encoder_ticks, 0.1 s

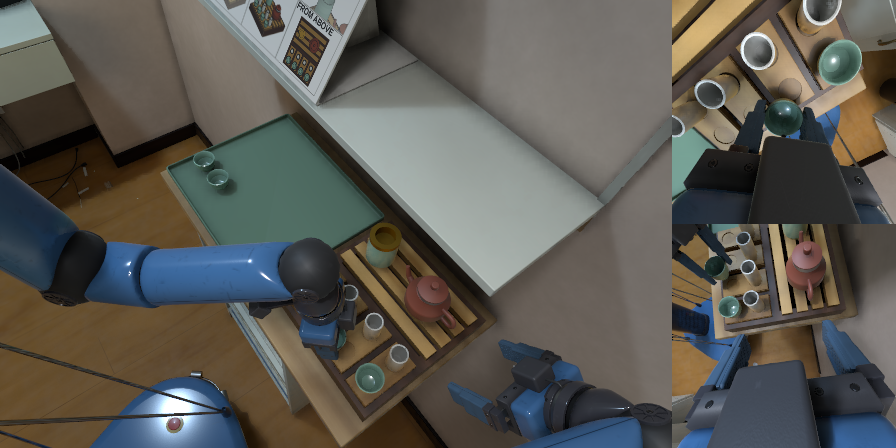R joints 12 38 58 40 -108 -102, 619 -188 164, -10 64 -76, 99 16 0, 94. L joints -32 10 97 1 -97 -4, 464 -25 86, 14 -10 -99, -59 -81 0, 45. Torso joints 785. Base. Camera 326 -234 778, 29 48 -83, 89 -45 5
2179,2482,2711,2498,820,889,94,1687,2165,3149,2054,939,1997,45,785,0,0,2048

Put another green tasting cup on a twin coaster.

2179,2481,2712,2499,820,889,94,1679,2190,3107,2056,960,2004,43,785,0,0,2048
